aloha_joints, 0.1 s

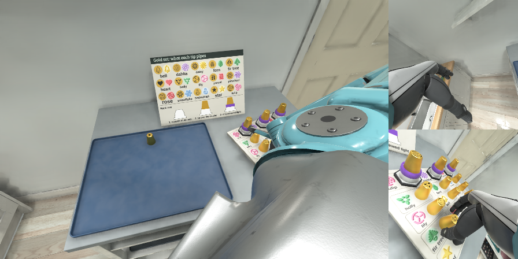R joints 66 115 -121 132 24 -70 148, 107 -563 870, 0 0 -100, -19 -98 0, 50, tips 15 14 124, 21 79 125, 4 79 125. L joints 123 26 -53 65 66 -116 31, 520 226 1426, 0 0 -100, -100 0 0, 96, tips 15 12 123, 21 -106 124, 4 -106 125. Torso joints 348. Base. Head -52 46. Camera 104 -63 1405, 43 -55 -72, -79 -62 0
[2.150, 0.446, -0.919, 1.129, 1.158, -2.017, 0.540, 1.00, 0.015, 0.012, 0.123, 0.021, -0.106, 0.124, 0.004, -0.106, 0.125, 1.155, 2.007, -2.107, 2.298, 0.426, -1.222, 2.590, 0.52, 0.015, 0.014, 0.124, 0.021, 0.079, 0.125, 0.004, 0.079, 0.125, 0.348, 0.000, 0.000, 0.000, -0.907, 0.803]

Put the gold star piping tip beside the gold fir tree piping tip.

[2.150, 0.447, -0.919, 1.130, 1.158, -2.017, 0.540, 1.00, 0.015, 0.012, 0.123, 0.021, -0.106, 0.124, 0.004, -0.106, 0.125, 1.151, 2.024, -2.090, 2.311, 0.435, -1.226, 2.574, 0.52, 0.015, 0.014, 0.124, 0.021, 0.079, 0.125, 0.004, 0.079, 0.125, 0.348, 0.000, 0.000, 0.000, -0.907, 0.803]
